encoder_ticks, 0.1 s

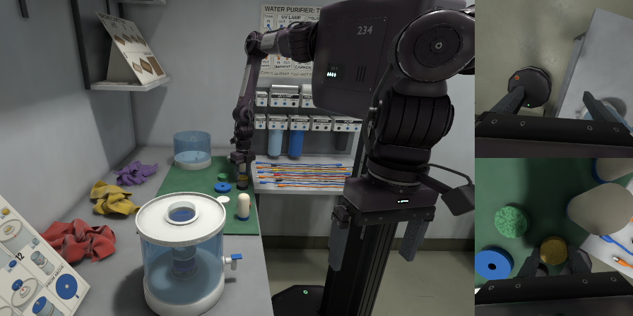R joints 68 96 -143 104 -16 -10 -9, 122 -481 793, 0 1 -100, -99 -12 0, 51. L joints 124 66 -135 123 -72 4 -148, 383 298 1048, 0 0 -100, 94 -33 0, 110. Torso joints 857. Base. Camera 726 469 1322, -48 -80 -36, -86 50 3
2827,3145,416,3227,1871,1930,1943,51,3457,2800,512,3443,1234,2095,369,110,857,0,0,2048

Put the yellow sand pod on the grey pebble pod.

2825,3143,413,3227,1879,1926,1943,11,3457,2800,512,3444,1233,2095,369,110,857,0,0,2048
